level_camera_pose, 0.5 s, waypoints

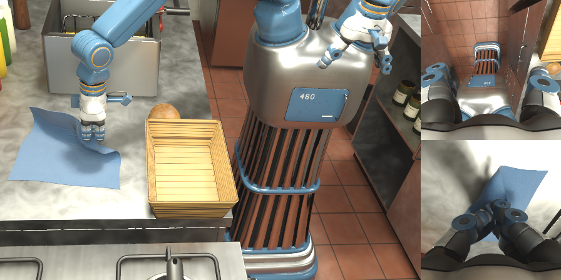R -195 739 903, -1 100 -4, 16 -4 -99, 0, tips 0 -9 117, 15 9 120, -16 9 120. L 388 488 927, 0 100 0, -99 0 -12, 115, tips 0 72 116, 15 -71 117, -15 -71 117. Camera 825, 8 63 77, 99 -12 0
R451685476499600496516496401000t500500500i500500500m500500500 L597622482500600500401500488115t500500500i500500500m500500500

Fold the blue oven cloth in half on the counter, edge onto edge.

R451684470496600495515495401000t500505497i500497499m500497499
